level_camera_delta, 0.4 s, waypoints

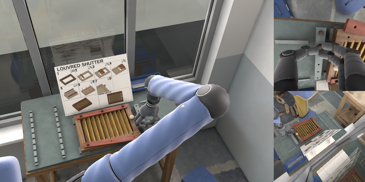R 88 1337 955, -13 99 -4, -94 -14 -31, 4, tips 0 -14 159, 15 16 161, -15 8 160. Base. Camera 1386, 2 74 67, 100 -3 0

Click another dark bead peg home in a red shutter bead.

R500500500500500500497t500503498i500496497m500496498 B500500500
